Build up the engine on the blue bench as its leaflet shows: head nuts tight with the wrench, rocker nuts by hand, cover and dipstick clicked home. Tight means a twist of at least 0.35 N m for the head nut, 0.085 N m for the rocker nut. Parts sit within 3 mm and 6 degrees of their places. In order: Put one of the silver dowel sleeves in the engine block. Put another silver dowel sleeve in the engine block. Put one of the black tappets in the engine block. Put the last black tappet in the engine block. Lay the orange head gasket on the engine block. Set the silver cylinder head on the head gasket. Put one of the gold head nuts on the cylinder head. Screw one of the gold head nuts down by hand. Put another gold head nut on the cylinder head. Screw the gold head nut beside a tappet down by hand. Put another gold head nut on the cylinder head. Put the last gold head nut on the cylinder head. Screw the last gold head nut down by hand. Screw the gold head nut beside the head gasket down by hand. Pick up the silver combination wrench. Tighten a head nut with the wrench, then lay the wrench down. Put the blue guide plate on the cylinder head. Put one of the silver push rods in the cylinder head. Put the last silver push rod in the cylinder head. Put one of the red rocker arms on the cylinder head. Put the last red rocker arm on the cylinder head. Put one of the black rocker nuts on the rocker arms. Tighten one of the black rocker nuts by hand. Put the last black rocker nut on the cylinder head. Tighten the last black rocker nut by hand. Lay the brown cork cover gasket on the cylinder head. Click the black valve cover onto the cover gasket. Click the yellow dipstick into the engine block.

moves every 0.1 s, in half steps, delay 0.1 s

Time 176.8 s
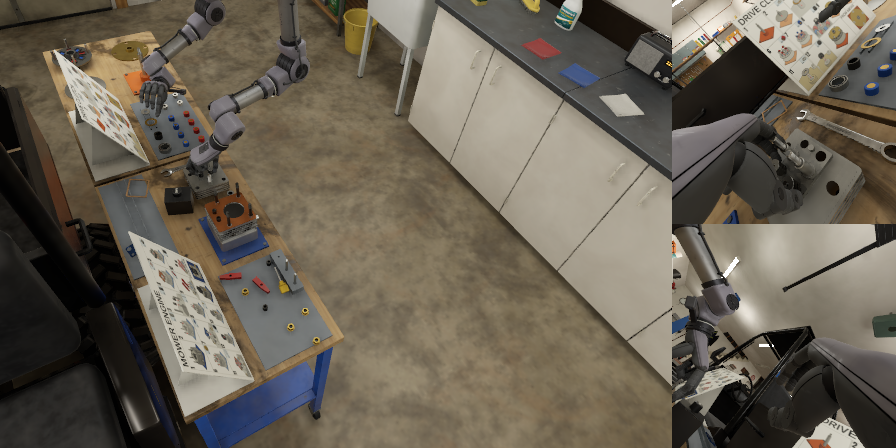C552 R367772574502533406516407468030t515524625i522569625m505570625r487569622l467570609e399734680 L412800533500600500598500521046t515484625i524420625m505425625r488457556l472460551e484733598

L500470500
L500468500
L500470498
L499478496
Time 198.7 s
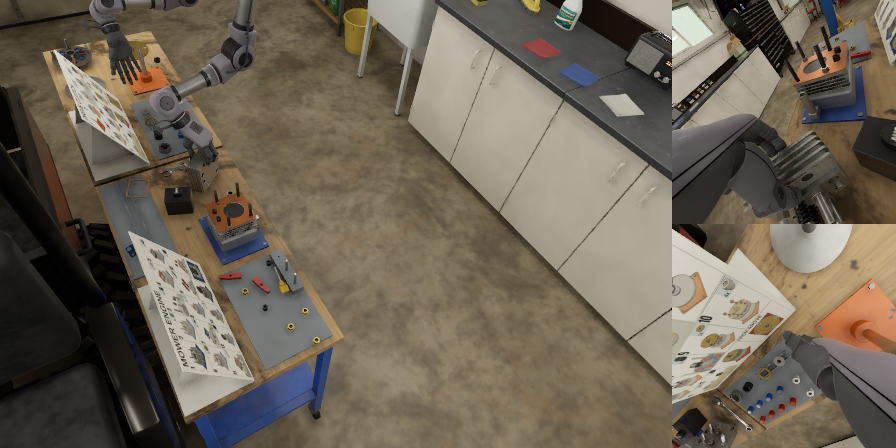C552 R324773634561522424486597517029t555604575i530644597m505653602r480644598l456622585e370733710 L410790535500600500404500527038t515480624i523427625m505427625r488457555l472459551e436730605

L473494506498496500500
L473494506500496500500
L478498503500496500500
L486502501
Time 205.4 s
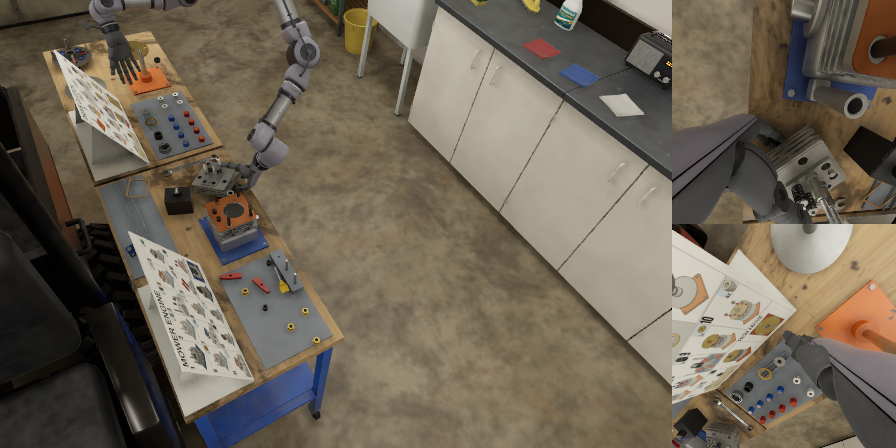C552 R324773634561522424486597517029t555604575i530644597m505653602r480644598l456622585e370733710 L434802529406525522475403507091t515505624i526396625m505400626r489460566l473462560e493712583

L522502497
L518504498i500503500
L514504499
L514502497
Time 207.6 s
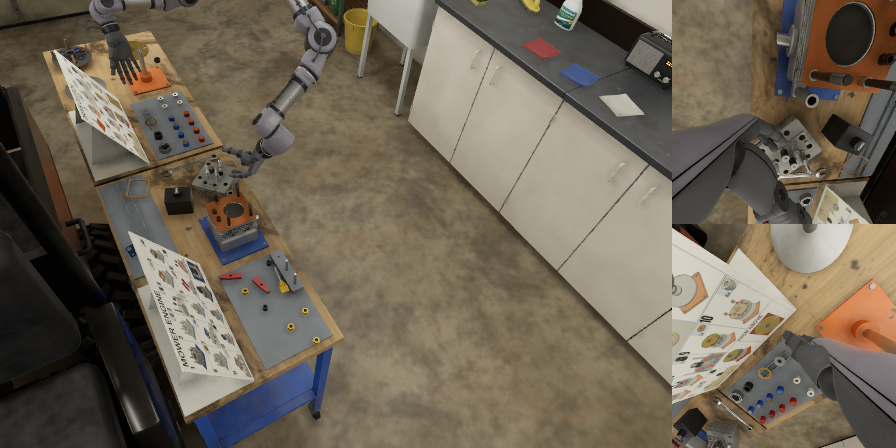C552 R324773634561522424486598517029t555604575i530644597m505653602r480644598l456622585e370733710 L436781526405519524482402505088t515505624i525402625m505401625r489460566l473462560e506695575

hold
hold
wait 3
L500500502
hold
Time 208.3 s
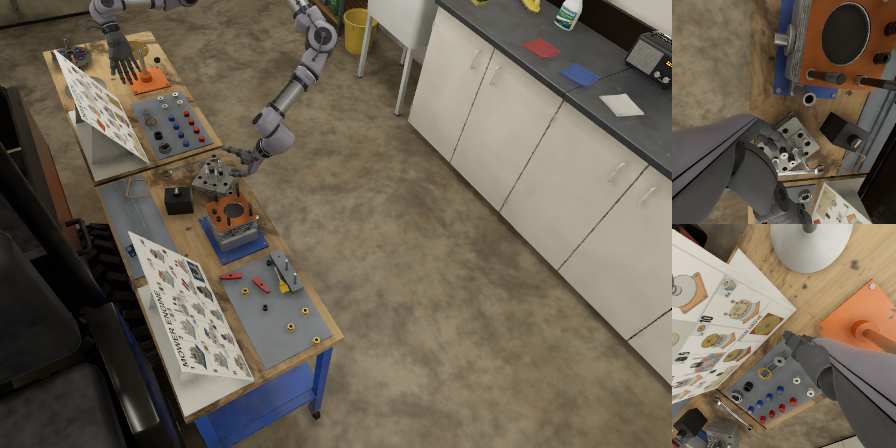C552 R324773634561522424486597517029t555604575i530644597m505653602r480644598l456622585e370733710 L436780526405518525483402505088t515505624i525402625m505401625r489460566l473462560e506694574

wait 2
Li500499500
Lt517492501i501492498m500497501r500500501
Lt546464495i502479492m500485499r500500518l500501506
Lt557436478i503469484m500464491r499477546l499493528
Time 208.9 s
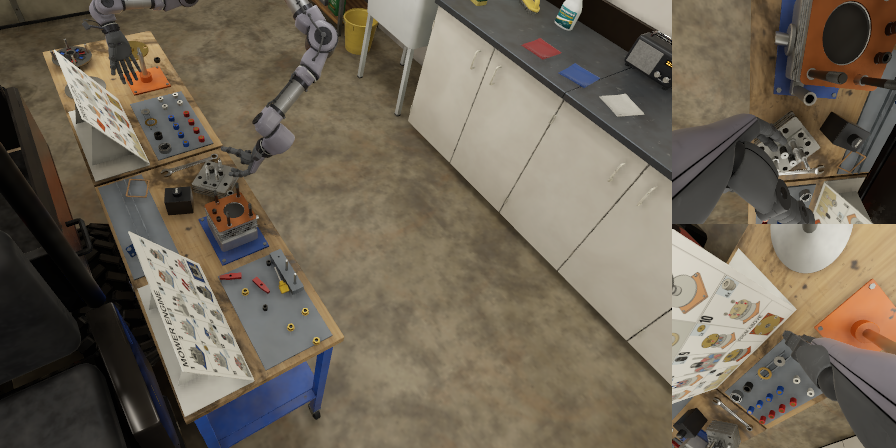C552 R324773634561522424486597517029t555604575i530644597m505653602r480644598l456622585e370733710 L436780526405518525483402505088t525501625i526397624m505399625r489460567l473462560e506694574

Lt537418459i504465475m500455481r494426548l492456543
Lt498424455m500464480r491400514l484421523
Lt482452470m500485489r492420485l485429501
Lt483479488i501495495m500493493r496463479
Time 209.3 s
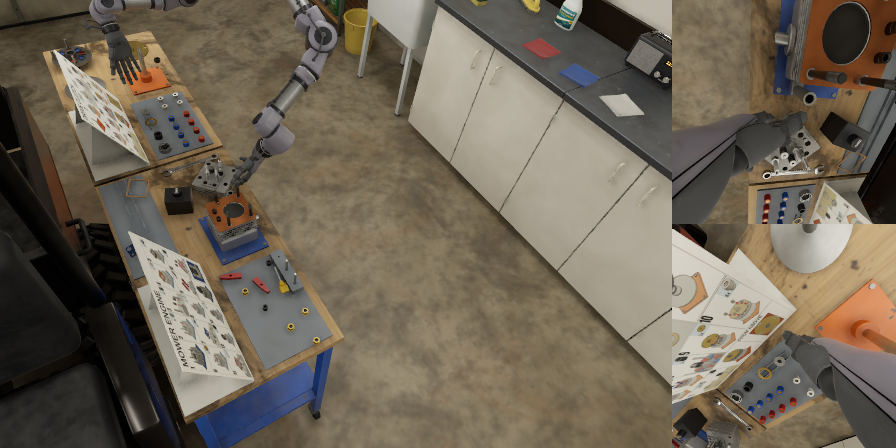C552 R324773634561522424486597517029t555604575i530644597m505653602r480644598l456622585e370733710 L436780526405518525483402505039t571409581i530360600m505351607r482377614l462404603e506694574

Lt493494497r499489490l498490492
Lt494497499l498493493
L496502501
L494502501 B500501502
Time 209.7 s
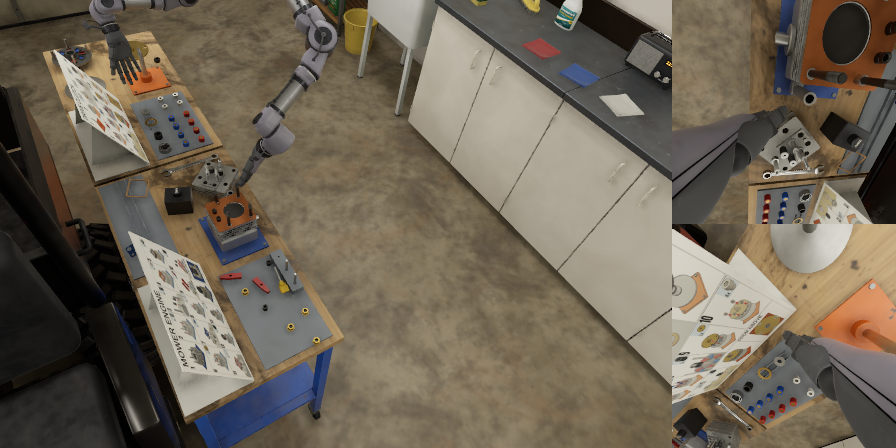C552 R324773634561522424486597517029t555604575i530644597m505653602r480644598l456622585e370733710 L436780526405518525483402505030t557397575i530357597m505347602r480356598l456381588e506694574

L490500502500502500500 B500502504
L488498503 B500502506
L482500502500502500500 B500503507
L478502505500504500500 B500503508
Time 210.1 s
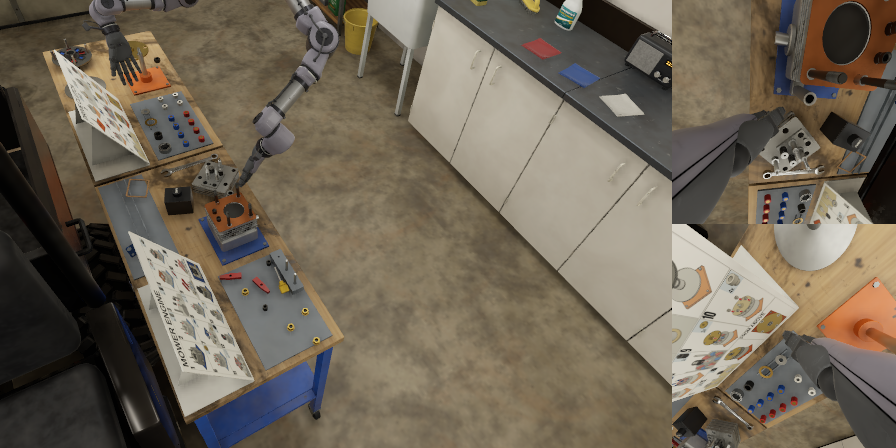C552 R325773632562522425486597517029t555604575i530644597m505653602r480644598l456622585e370733709 L436780526405518525483402505030t555396575i530357597m505347602r480356598l456378586e507695575

L474500503 B500504509
L472498504500504500500 B500504511
L467500507500506500500 B499505512
L464500506500506500500 B499505513
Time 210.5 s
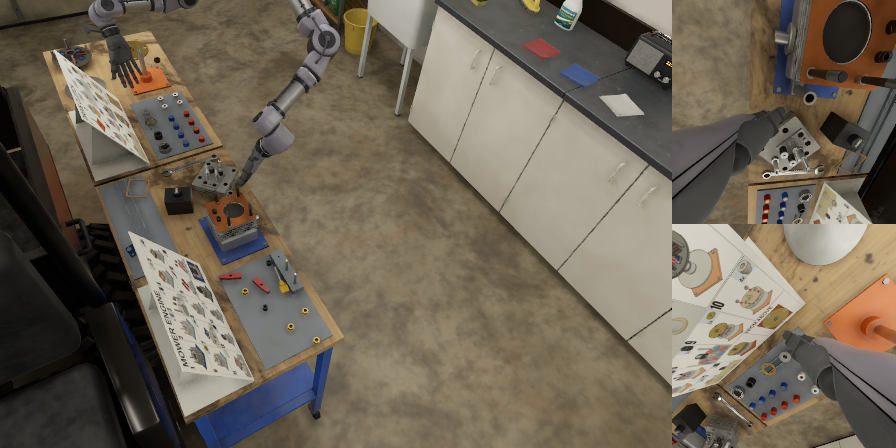C552 R327773628564522426485597517029t555604575i530644597m505653602r480644598l456622585e370733706 L436780526405518525483402504030t555396575i530357597m505347602r480356598l456378586e508698577

L460500506500506500500 B500506515
L459500507500506500500 B500507517
L455500508500506500500 B500507517
L453500508500508500500 B499507518
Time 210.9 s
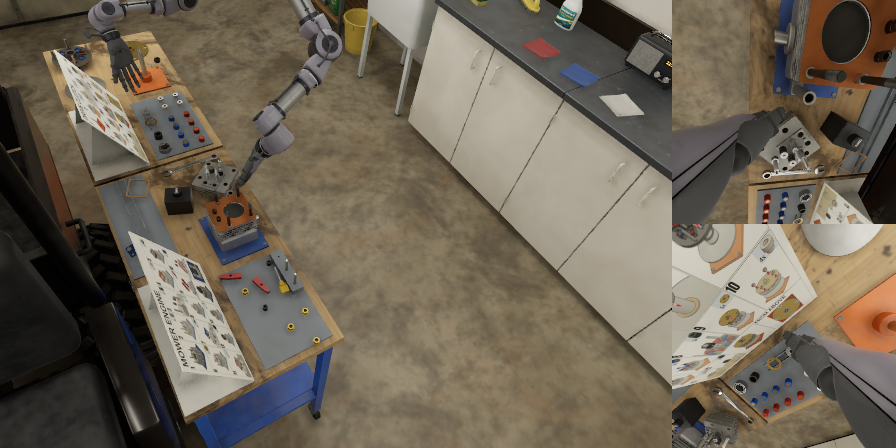C552 R331773622567522429485597516029t555604575i530644597m505653602r480644598l456622585e370733702 L436780526405518525483402505030t555396575i530357597m505347602r480356598l456378586e510703580

L449500509500508500500 B499508519
L445500510500508500500 B499508521
L445500510500508500500 B500509522
L443500510500508500500 B500509522
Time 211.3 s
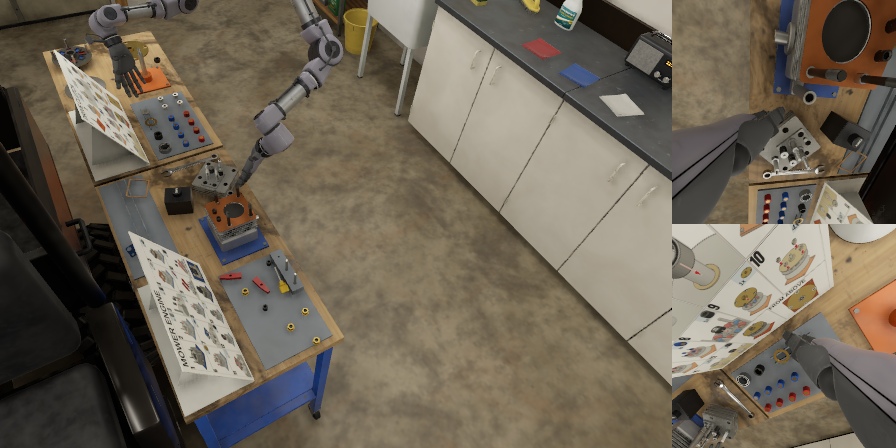C552 R336773615571522433484598515029t555604575i530644597m505653602r480644598l456622585e371733697 L436780526405518525482402504030t555396575i530357597m505347602r480356598l456378586e510710583

L441500511500510500500 B500509523
L439500511500510502500 B499509524
L435500512500510502500 B499510525
L435500512500510500500 B499510525
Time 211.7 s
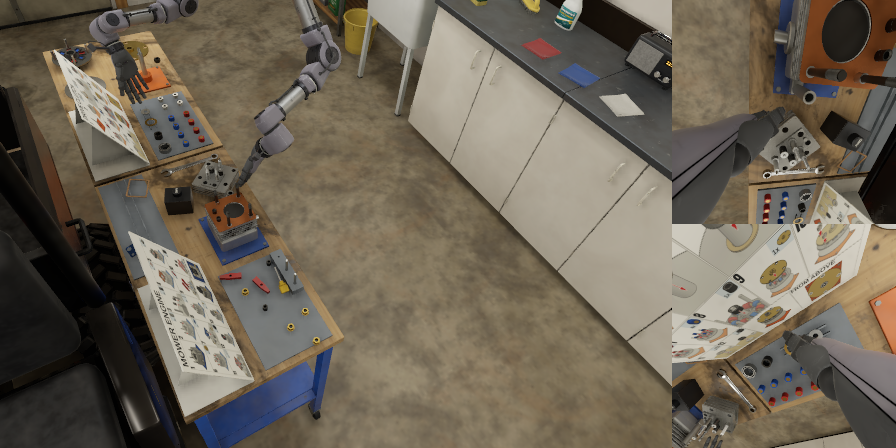C552 R343773606575522438483597514029t555604575i530644597m505653602r480644598l456622585e372733690 L435780526405517525483401504030t555396575i530357597m505347602r480356598l456378586e509716587

L435500512500510500500 B499510525
L431500513500510500500 B499510526
L435500512500510500500 B500510525
L431500513500510500500 B500511526
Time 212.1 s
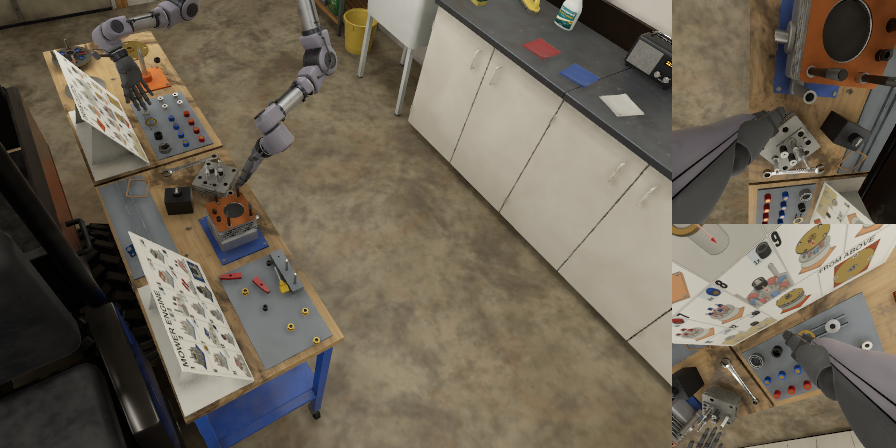C552 R351773597580522444482597513029t555604575i530644597m505653602r480644598l456622585e374733683 L435780526405517525483402504030t555396575i530357597m505347602r480356598l456378586e506722590

L431500513500510500500 B499511526
L433500512500510500500 B499510526
L433500512500510500500 B499510526
L431500513498510500500 B499510526
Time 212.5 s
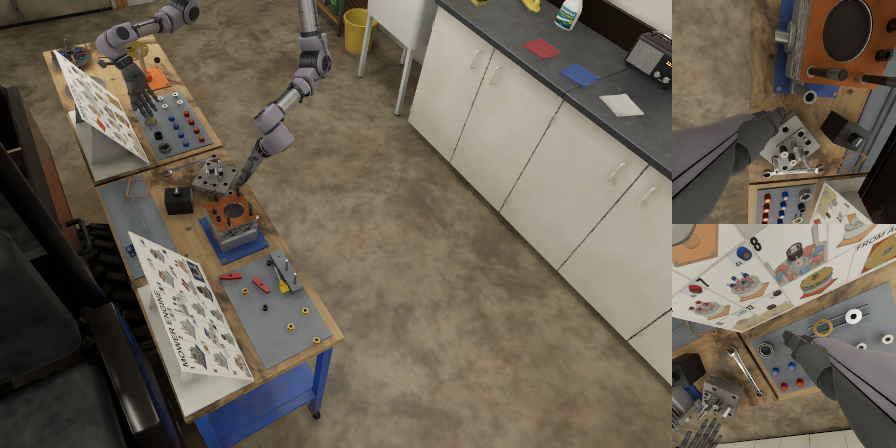C552 R360773589584522450481597511029t555604575i530644597m505653602r480644598l456622585e376733676 L435780526405518525483402504030t555396575i530357597m505347602r480356598l456378586e502726593

L435500512500510500500 B499510526
L437500511500510500500 B500510526
L437500509500510500500 B500510524
L437500511500510500500 B499510523
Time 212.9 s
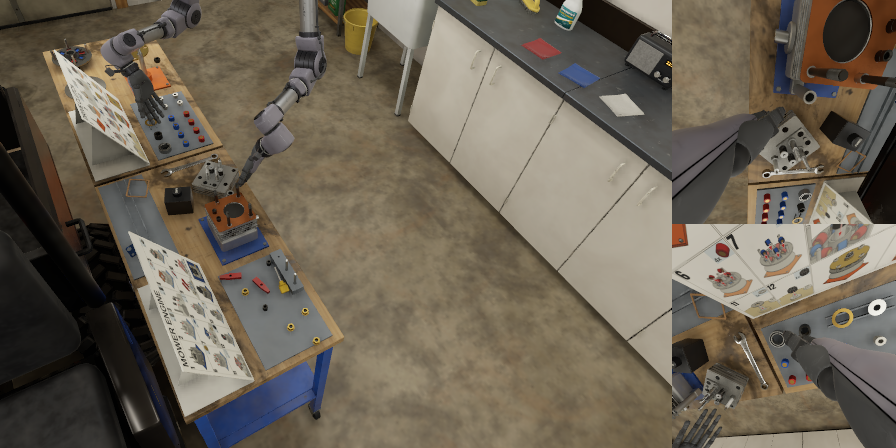C552 R369773581587522456480597510029t555604575i530644597m505653602r480644598l456622585e379733670 L436780526405517525483402505030t555396575i530357597m505347602r480356598l456378586e498728595

L439500513500510500500 B499510523
L443502512500510500500 B499509523
L442500508500508500500 B500508522
L447500509500508498500 B500508521
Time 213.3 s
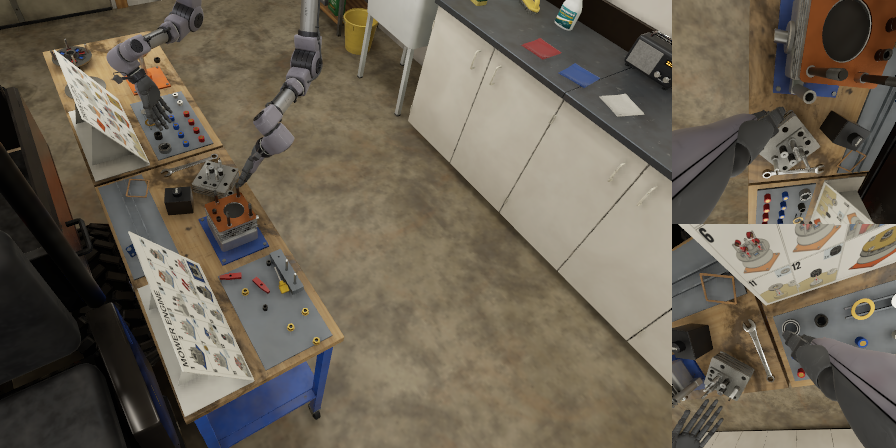C552 R378773575590522462479597509029t555604575i530644597m505653602r480644598l456622585e382733664 L436780526405517525483401505030t555396575i530357597m505347602r480356598l456378586e495728595

L449500509500508498500 B500508520
L453500508500508500500 B499508519
L453498508500506500500 B499507518
L457500509500506500500 B499507517
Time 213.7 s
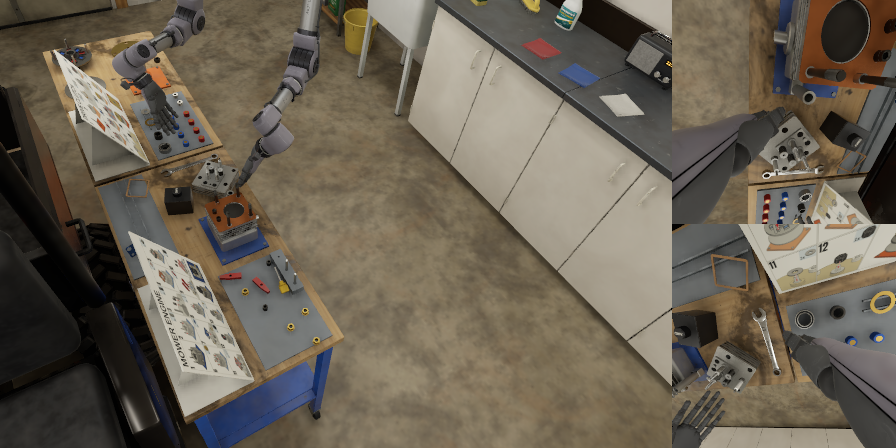C552 R386773570592522467479597507029t555604575i530644597m505653602r480644598l456622585e385733659 L436780526405518525483402505030t555396575i530357597m505347602r480356598l456378586e492727595

L459500507500506500500 B500506516
L464500506500506500500 B500506514
L468500505500506500500 B500505513
L469500507 B500505511
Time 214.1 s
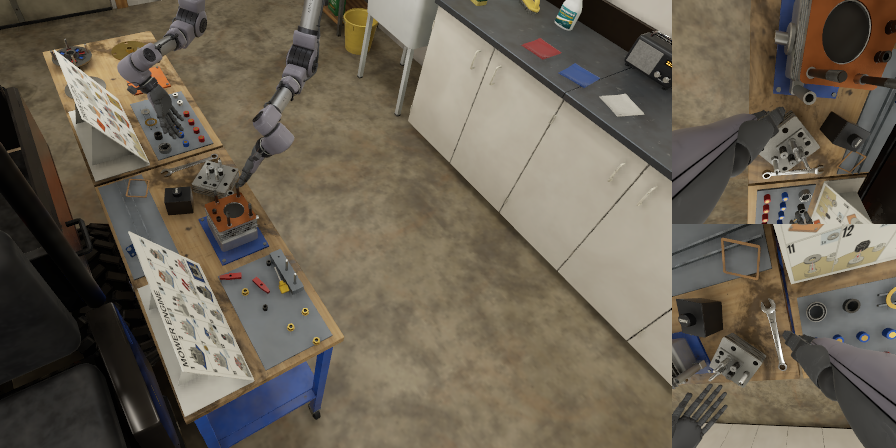C552 R392773566593522471479597506029t555604575i530644597m505653602r480644598l456622585e387733655 L436780526405518525483402505030t555396575i530357597m505347602r480356598l456378586e491726595

L474500503500504500500 B500504510
L478500503 B500503509
L480500504500504500500 B499503508
L484500503 B500502506
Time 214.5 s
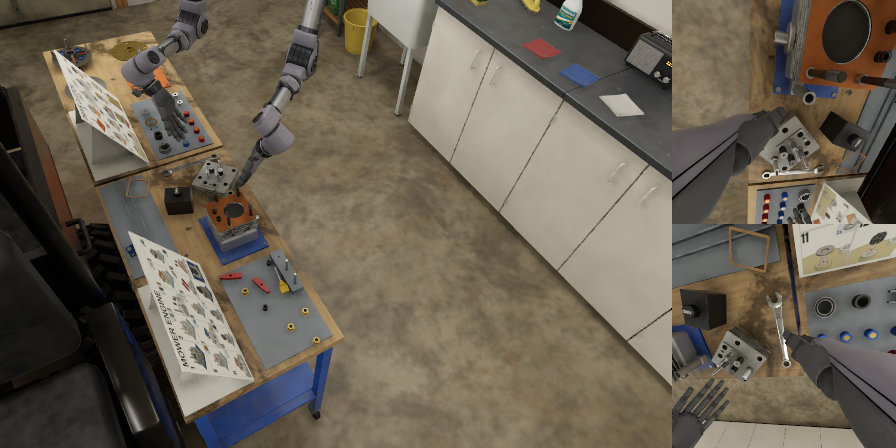C552 R396773564594522474479597506029t555604575i530644597m505653602r480644598l456622585e389733652 L436780526405517525483402504030t555396575i530357597m505347602r480356598l456378586e490725595

L490500502 B500502504
L494500499
L496500501
hold
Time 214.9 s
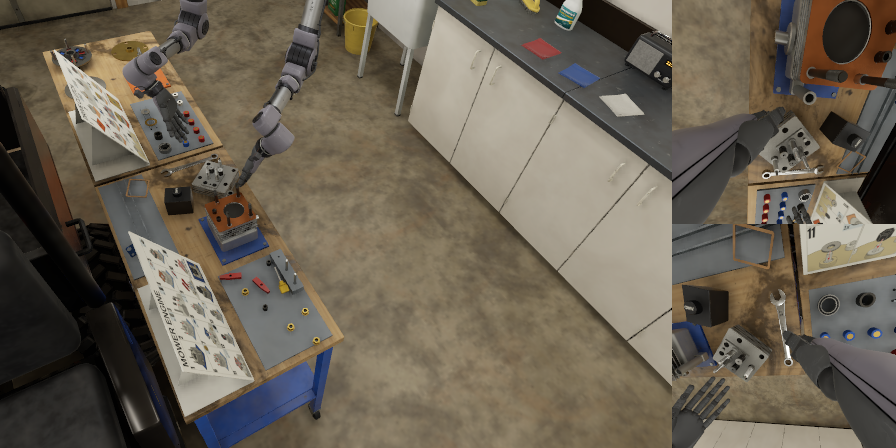C552 R397773563594522475478597506029t555604575i530644597m505653602r480644598l456622585e389733651 L436780526405518525483402504030t555396575i530357597m505347602r480356598l456378586e490724595

hold
hold
hold
R505502487 L504500499
R513506473500500498500 L506498499
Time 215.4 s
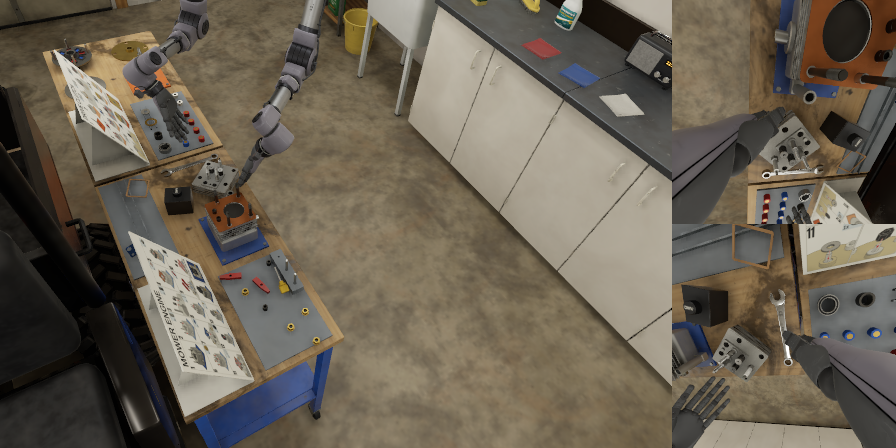C552 R397773563594522475478597506029t555604575i530644597m505653602r480644598l456622585e389733651 L435780526405518525483402504030t555396575i530357597m505347602r480356598l456378586e490724595

R523510452
R527512443500500498500
R527514437500500498500
R527514435500500498500
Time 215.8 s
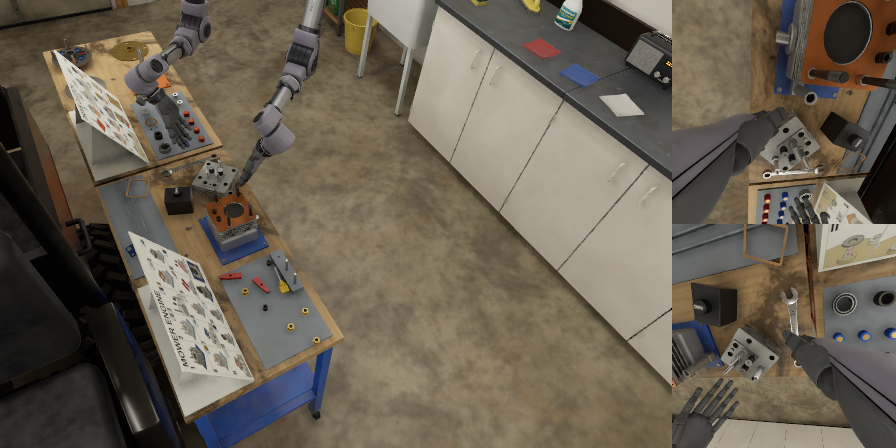C552 R401775555595521475480598505029t555604575i530644597m505653602r480644598l456622585e393732643 L436780526405517525483402504030t555396575i530357597m505347602r480356598l456378586e491725595

R527514437500500498500
R530514438500502498500
R527514443500502498500
R524512448
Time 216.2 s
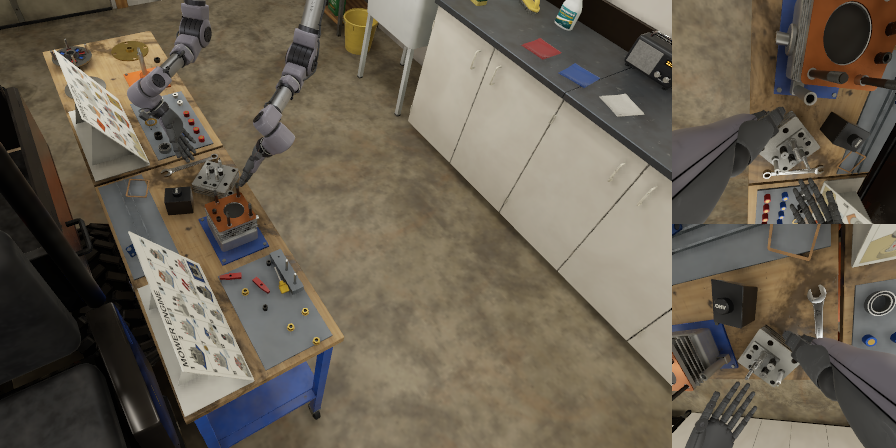C552 R407778542595518475482598505029t555604575i530644597m505653602r480644598l456622585e396728629 L436780526405517525483402504030t555396575i530357597m505347602r480356598l456378586e491725595

R518508461
R513506475500500500500
R506504489
hold
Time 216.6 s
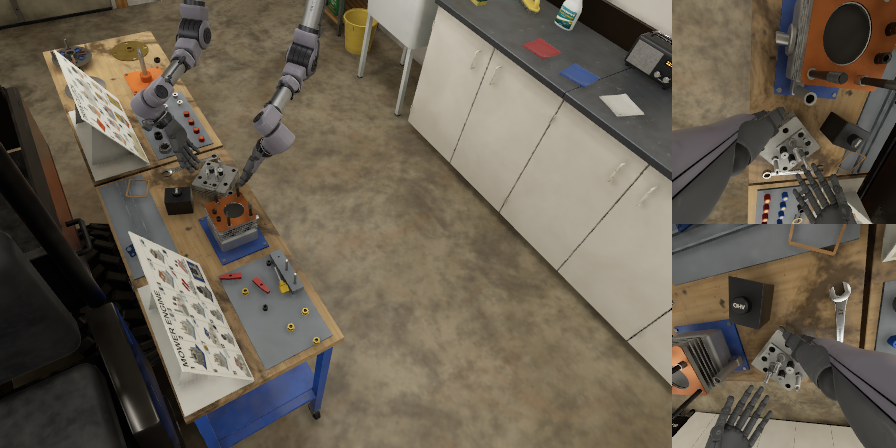C552 R411780534595517475483598505029t555604575i530644597m505653602r480644598l456622585e397725620 L436780526405518525483402504030t555396575i530357597m505347602r480356598l456378586e491725595

hold
R502500500
hold
R500504498 L496504501
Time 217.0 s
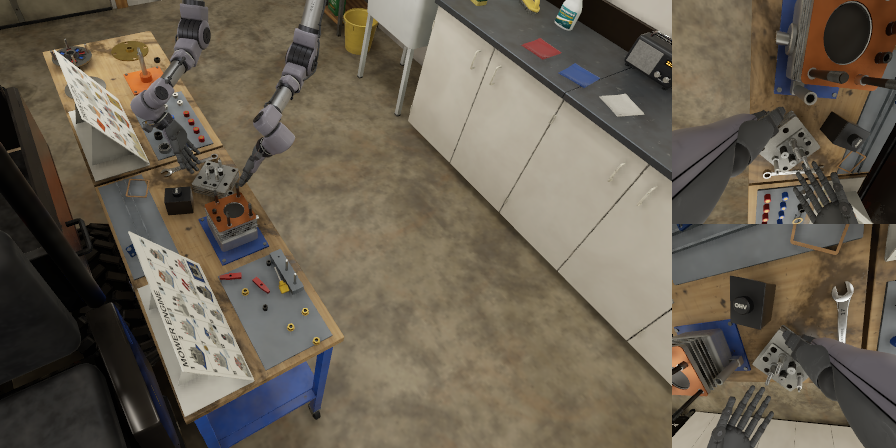C552 R411780533595517475483598505029t555604575i530644597m505653602r480644598l456622585e397724620 L436780526405517525483402504030t555396575i530357597m505347602r480356598l456378586e491725595

R498508498 L492508502
R498512498 L484512503
R500516500 L480516504
R500520500 L480516504
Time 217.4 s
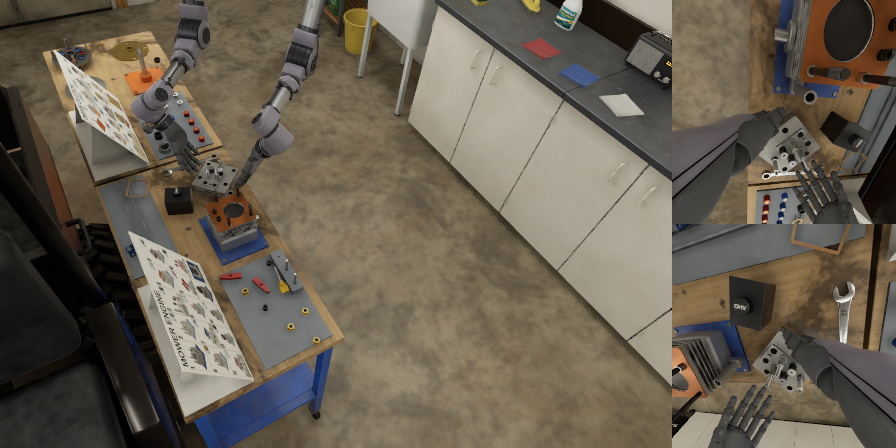C552 R411782533595517475483598504029t555604575i530644597m505653602r480644598l456622585e397724619 L435781526405517525483402504030t555396575i530357597m505347602r480356598l456378586e490724595

R502518500 L482518504
R502518500 L482520504
R502518500 L485522505
R502516500 L487520505
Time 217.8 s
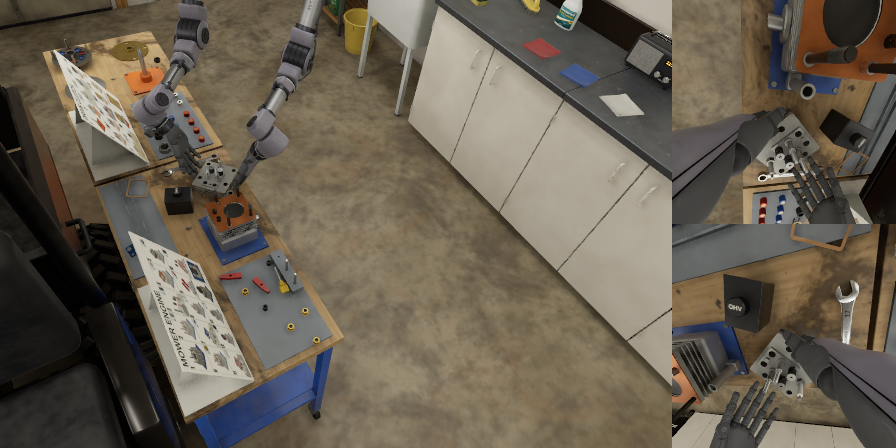C552 R412785533595517475483599505029t555604575i530644597m505653602r480644598l456622585e397723617 L431785527405517525483401504030t555396575i530357597m505347602r480356598l456378586e487723594

R502514500 L488518503
R502512500 L492514502
R502508500 L494510501
R504504499 L494504501
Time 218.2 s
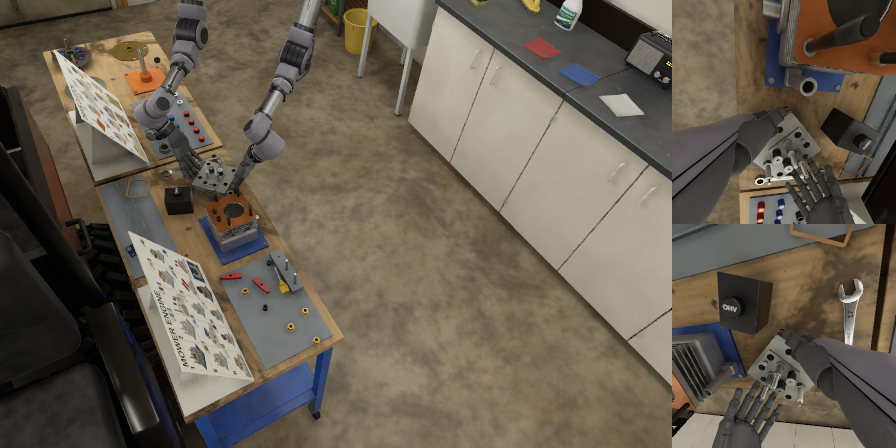C552 R412788532595517475483599505029t555604575i530644597m505653602r480644598l456622585e396722616 L428789528405517525483401504030t555396575i530357597m505347602r480356598l456378586e485722592

R506502499 L494502501
R506500499 L494500501
R508500498 L494500501
R510500498 L492500502
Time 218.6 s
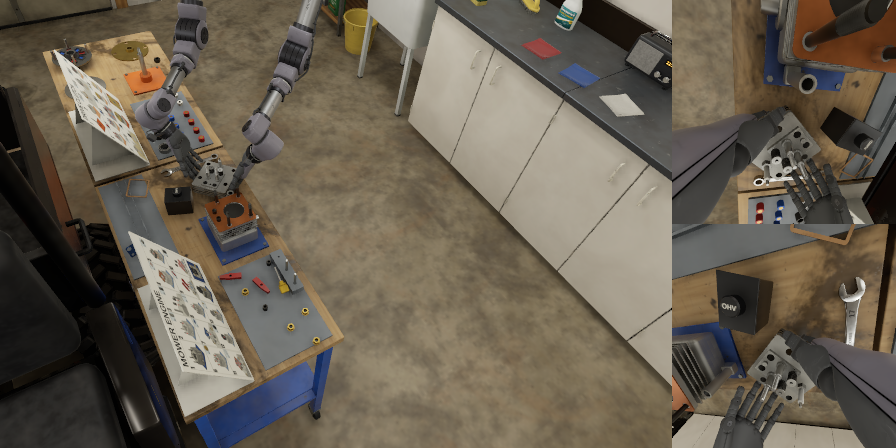C552 R413789532595518475483598505029t555604575i530644597m505654602r480644598l456622585e397722616 L427789528405517525483402504030t555396575i530357597m505347602r480356598l456378586e485722592

R510500498 L492500502
R510500498 L490500502
R510500498r500499501 L491500504
R512500497m500497504 L491500504m500502503
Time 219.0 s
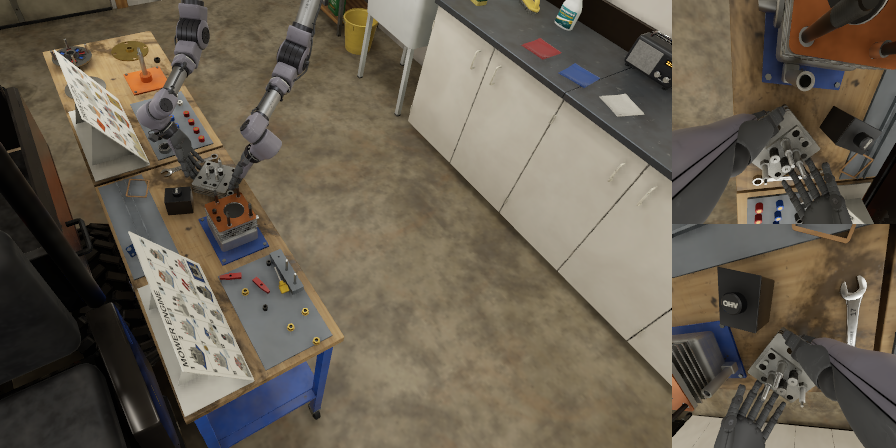C552 R414789532595519475482598505030t555604575i530644596m505655599r480645597l456622585e398722616 L426790528405518525482402505031t555396575i530357597m505345600r480355597l456378586e484721592

R512500497m500496505r500499502 L489500504m500503504
R512500497i500499501 Li500501501m500503504
Rm500496505 Lm500503503
Ri500498502m500495505
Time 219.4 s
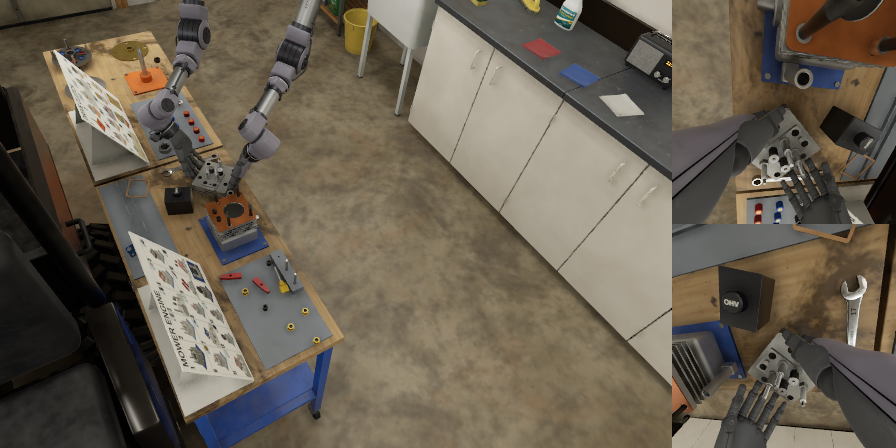C552 R414789532595520475481598505031t555604575i530644596m505656599r480646596l456622585e398722615 L425790529405520525481402505031t555396575i530356596m505344599r480354596l456378586e483721593

Rm500495506 Li500502502m500503504
Rm500494507 Lm500506506r500502502
R512498497i500498502m500493507r500498502 L491498504m500506507
R516498497i500498503m500493508 L489498504m500507507
R518498496m500492508 L487498505i500502503r500502502
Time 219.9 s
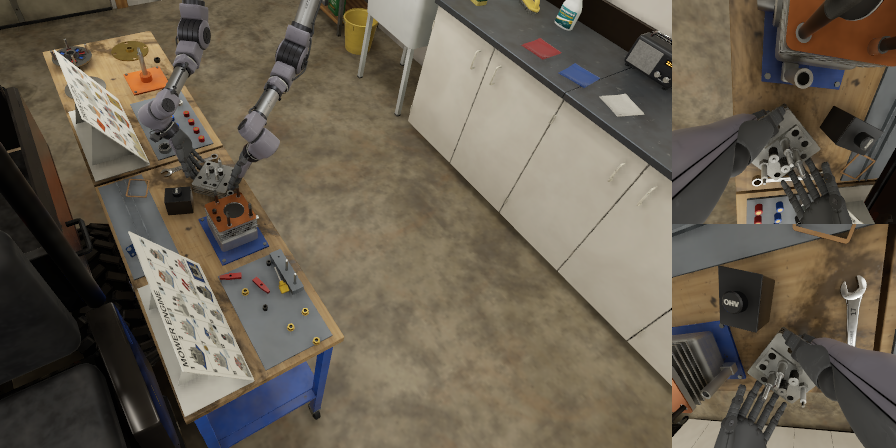C552 R414789532595521475480598506030t555604575i530644596m505656599r480646597l456622585e399722615 L425790529405520525481402505031t555396575i530356596m505344599r480354596l456378586e483721593

R518498496i500497503m500493508r500497503 L485498505m500507508r500503503
R520498496i500498502m500492509 L483498506m500506507
R521498493i500498502 L483498506
Ri500496504r500496504 L483498506i499504504m500507508
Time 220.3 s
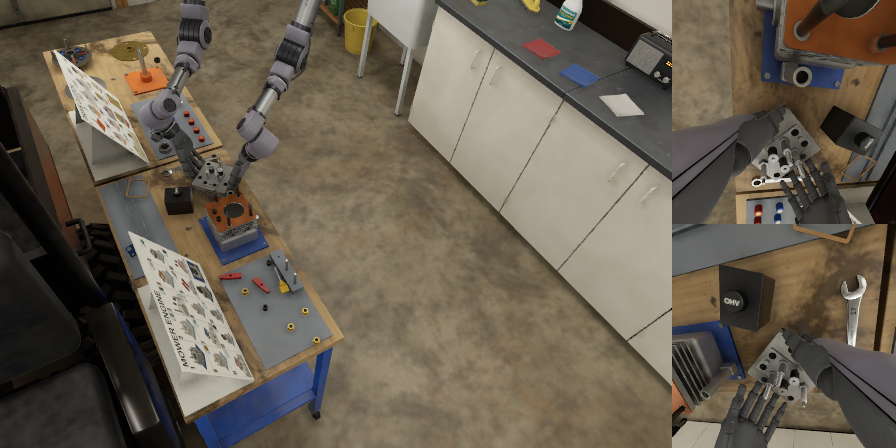C552 R415789532594522475479598506031t555604575i530645595m505656598r480646596l456622585e399722615 L425790529405521525479402505032t555396575i530355595m505344598r480354596l456378586e482721593

Rm500491510 Lm500508509
R518496496i499496505 L485496505r500504504
R518494496m500490511 L485494505i499504505m500508510r500504505
R520490496r501496505 L485490505m500509510
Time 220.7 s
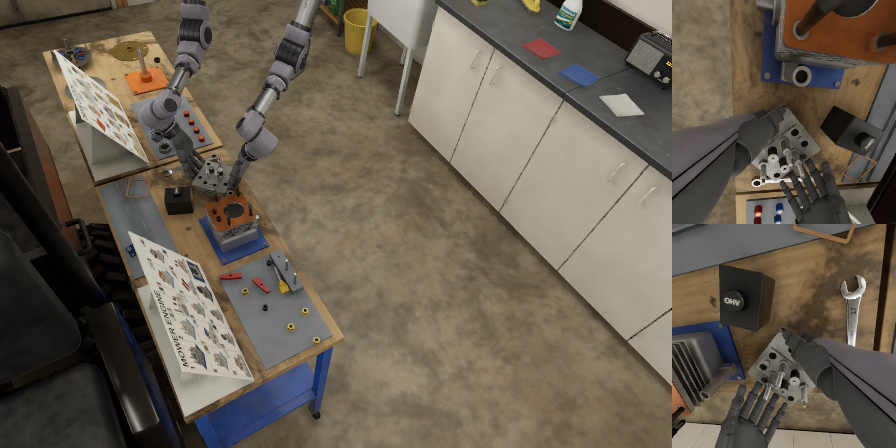C552 R415789531594522475478597506031t555604575i530645595m505656598r480646595l456622585e400722615 L424790529406522525479402506032t555396575i530355595m505344598r480354595l456378586e482721593

R520486496i499495506m500489512 L486486503i499505506m500510511
R519484494 L486484503m500512513r501505506
R519482494m500488513r501495506 L486482503r501506507
R519482494i499494506m500488513r501494507 L484482503i499506507m500513514
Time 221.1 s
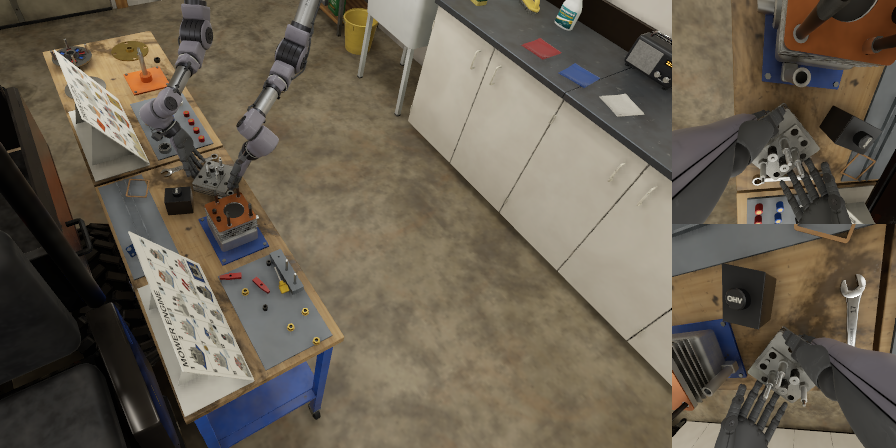C552 R416788531594522475479598506031t555604575i530645595m505656598r480646596l456622585e400722616 L425788529406522525479402506032t555396575i530355595m505344598r480354596l456378586e482722594

R519482494m500487514 L484482503m500514514r501506507
R519484492i499494507m500486515 L484484503i499506507m500514514
R521486491m500486515r501494507 L484484503m500514514r501506507
R521488493m500485515 Lm500514514
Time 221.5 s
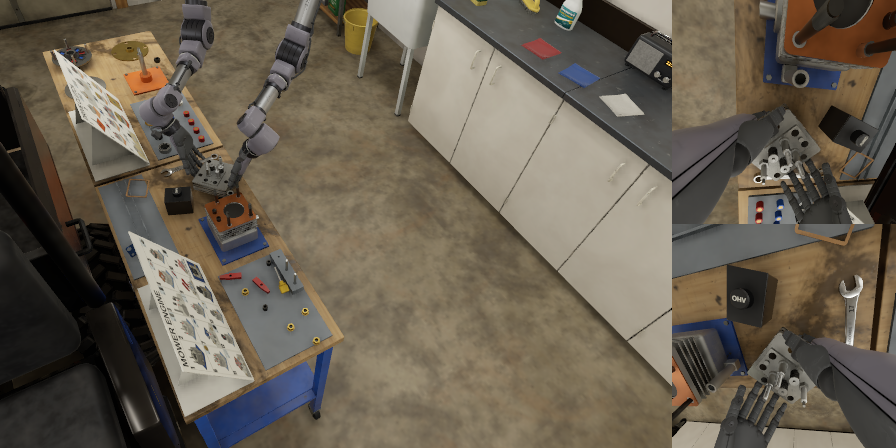C552 R416786531594522475478597506030t555604575i530644596m505656599r480645597l456622585e401723617 L426786529406522525478403506031t555396575i530356597m505345600r480355597l456378586e482722595

L482490504i499506506m500515514
R519490494i499495505r501495506 Lm500515515r501505505
R519492494r501496505 Li499505505m500515515r501506506
Rr501494506 Li499505505r501505505
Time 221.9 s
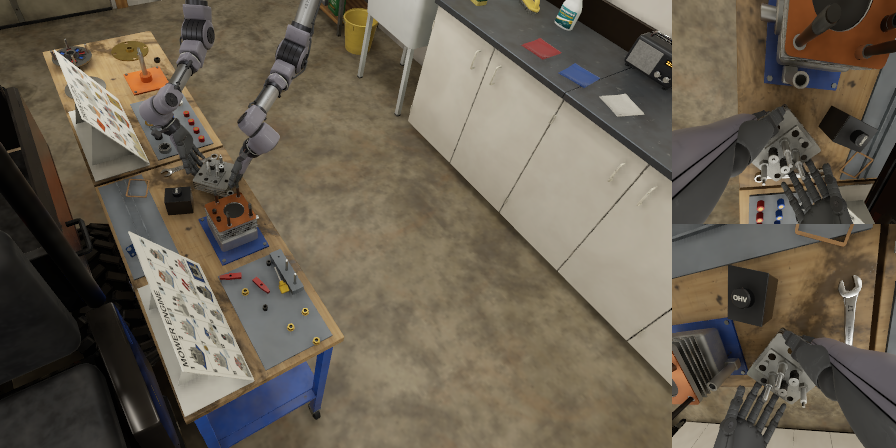C552 R416785532594523475478597506029t555604575i530643597m505655601r480645598l456622585e401723617 L426786529406523525478403506030t555396575i530357597m505346600r480355598l456378586e482722595

Ri499495505r501492508 Lm500515515
Rm500485514 Lm500516515
Rr501495505
R521490491m500485514r500496504 L478490505
R521488491 L478488505m500516515
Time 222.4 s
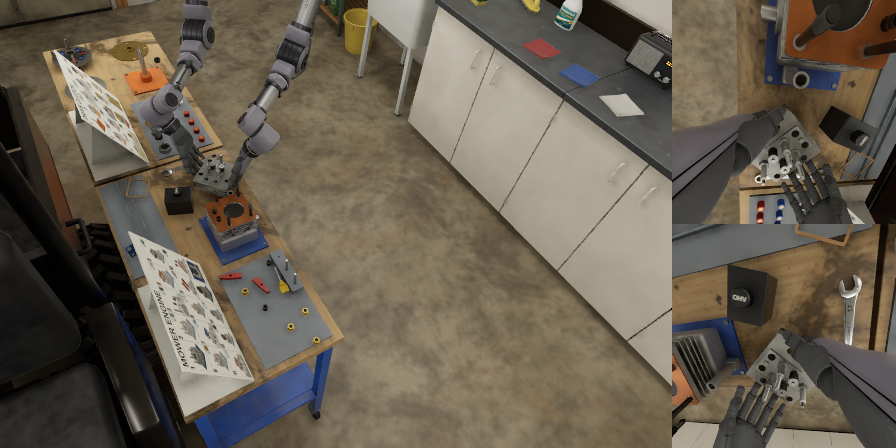C552 R416785532594523476478597506029t555604575i530642598m505654601r480644599l456622585e401723617 L426786529406523525478403506030t555396575i530357597m505346601r480356598l456378586e482722595

R523486491i499496504r500496503 L480484504
R523484493 L482482504m500517515
R525480493r500497503 L484480503i499504504
R525480493m500484515 L484480503m500517516
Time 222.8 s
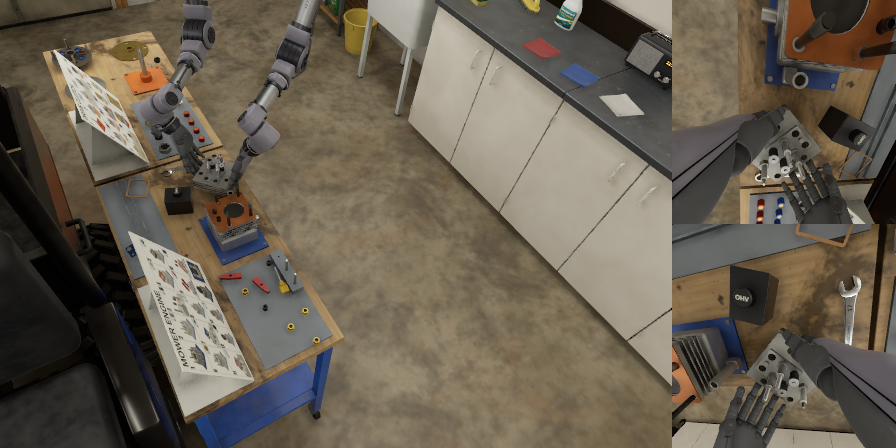C552 R416784531594523475478597506029t555604575i530642598m505654601r480644598l456622585e402723617 L427784528406523525478403506030t555396575i530357597m505346601r480356598l456378586e483723596

R525480491 L484480503i499504504
R525480493r501496505 L484480503i499504505r501504504
R525480493r501496504 L484482503
R525480493 L484482503i499504505m500518516
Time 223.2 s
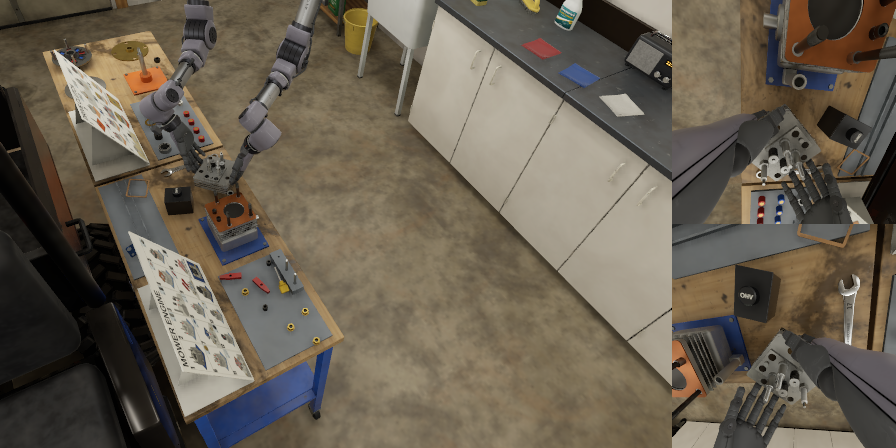C552 R417781531594523475478597506029t555604575i530643597m505654601r480644598l456622585e403723618 L427781528406523525478403506030t555396575i530357597m505346601r480356598l456378586e483723597

R523482493m500483516 L482482504i499504504r500503504
R523482491 L482482504
R523484491r500497504 L480484504m500518516
Rm500482516 L482486504i499503504r500503503
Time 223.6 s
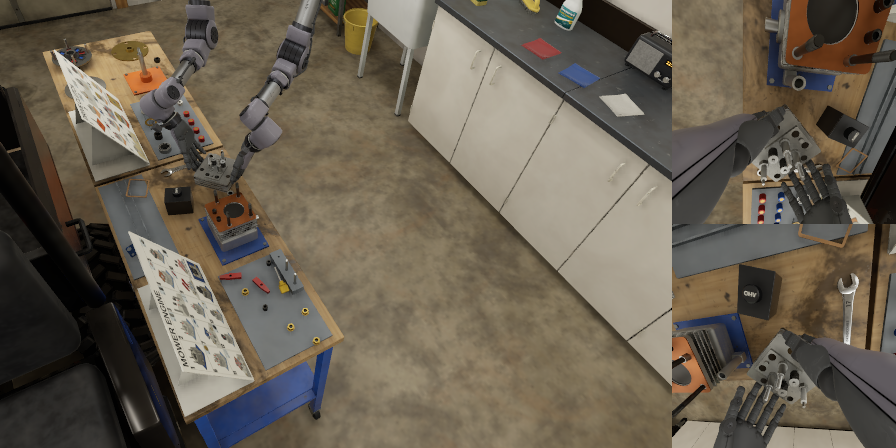C552 R418779531594523475478597506029t555604575i530643597m505654601r480644598l456622585e404724618 L428779528406523525478403506030t555396575i530357598m505346601r480355598l456378586e483724597

R521490493
Li499503504m500519517
Ri499496505m500482516 Li499504504
Li499505505
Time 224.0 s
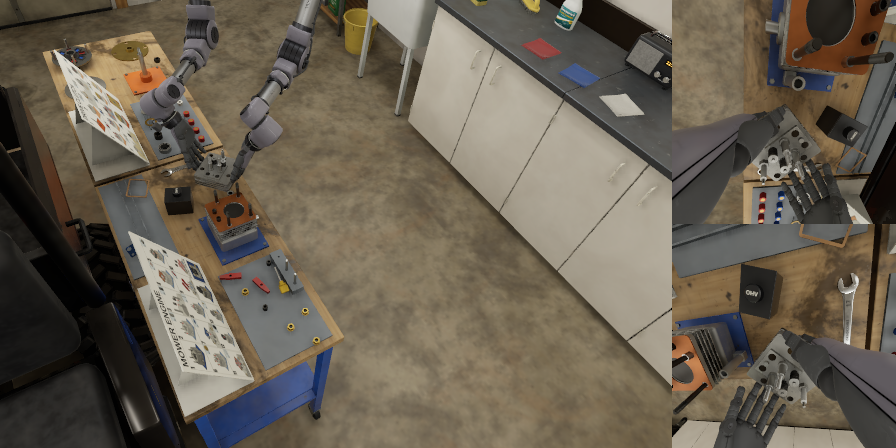C552 R418778531594523475478597506029t555604575i530643597m505654601r480644598l456622585e405724618 L428778528406523525478403506030t555396575i530357597m505346601r480355598l456378586e483724598

Rm500481517
R519488494i499496504 L478488505i499503503
R519480494e500488502 L478480505m500520518e500486498
R519474494m500481517e500480500 L478474505e499478496
R521478491i499497504 L480476504
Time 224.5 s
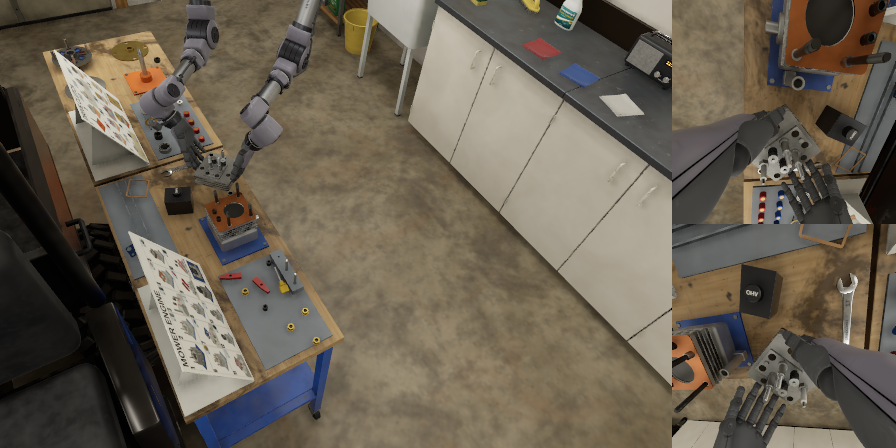C552 R418777531594523475478597506029t555604575i530643597m505654601r480644598l456622585e405723619 L428777528406523525478403506030t555396575i530357597m505346601r480355598l456378586e483723598

Rr500497503 L480486504
Lm500521518
Rm500480518
Ri499496504 Lm500521519
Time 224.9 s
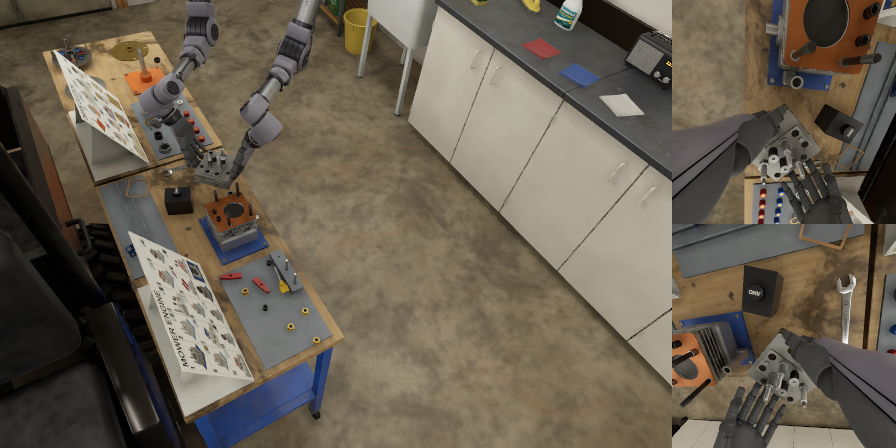C552 R418775531594523475478597506029t555604575i530643597m505654601r480645598l456622585e405721619 L429775528406523525478403506030t555396575i530357597m505346601r480355598l456378586e483721598

Lm500521519
hold
Ri500497503 Lm500522519 B501504497
Rm500479518 B503512490
R521492491 B504518484
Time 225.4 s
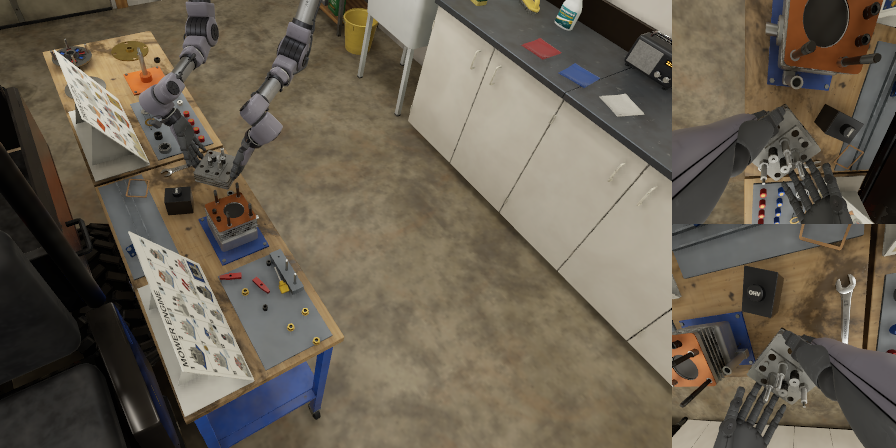C552 R418775531594523475478597506029t555604575i530643597m505654601r480644598l456622585e406721618 L428775528406523525478403506030t555396575i530357597m505346601r480356598l456378586e484721597

Lm500522519 B504515487
Rm500479519
Lm500523519
Li499502503r500503502
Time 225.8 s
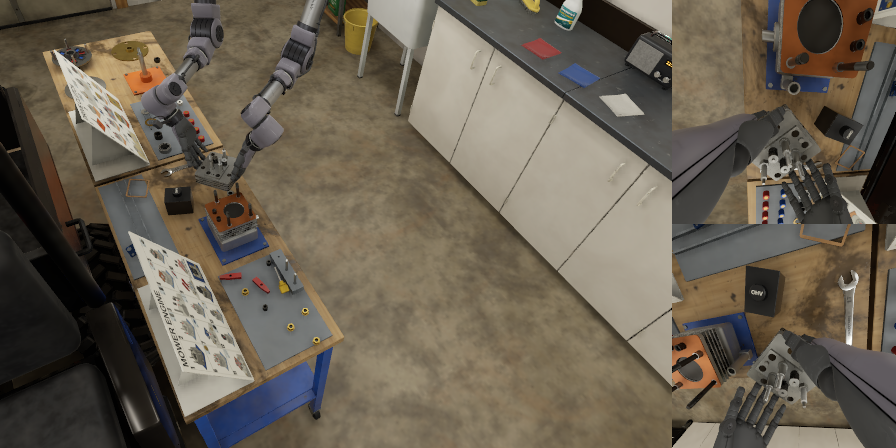C552 R420775529593523472478597507029t555604575i530643597m505654601r480644598l456622585e409721617 L430775526407523528478403507030t555396575i530357597m505346601r480356598l456378586e487721594

Ri500498503
Rm500479518
Rr500498503 Li500501501r501504504
Ri499495505 Lr500503503
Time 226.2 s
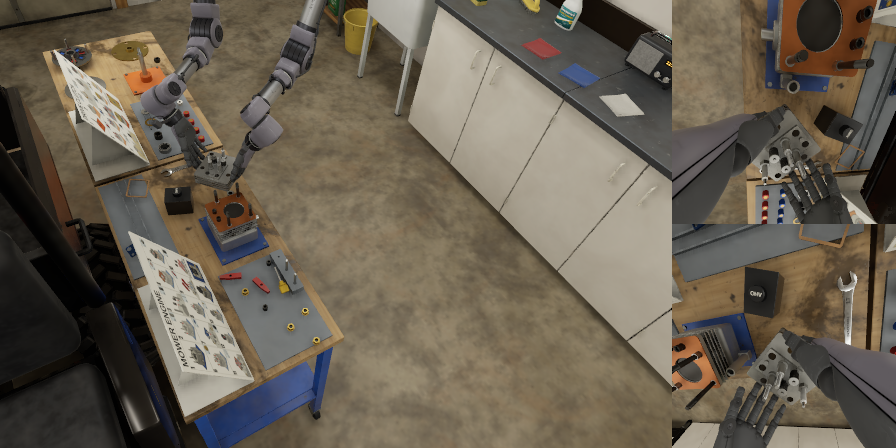C552 R419775529593523472478597507029t555604575i530643597m505654601r480644598l456622585e409721617 L429775526407523528478403507030t555396575i530357598m505346601r480357598l456378586e486721594

Rm500478519 Lm500523519
Rr500498502
Ri500499501r500499501 Lr500502503
Ri500499501
